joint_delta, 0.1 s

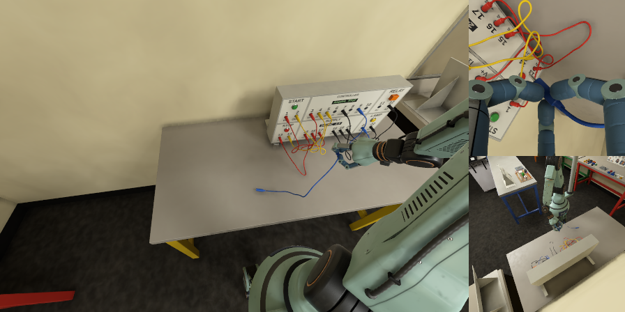R joints 52 21 127 -107 -41 -57, 384 -255 216, 59 20 -78, -50 85 -15, 10, tips 0 -12 132, 12 6 132, -12 6 132. Torso joints 320. Base. Head -9 54. Camera 40 199 762, 58 -9 -81, -15 -99 0

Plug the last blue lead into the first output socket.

R575556405471410459490t500500501i492499495m508499495 B500500500 E501500
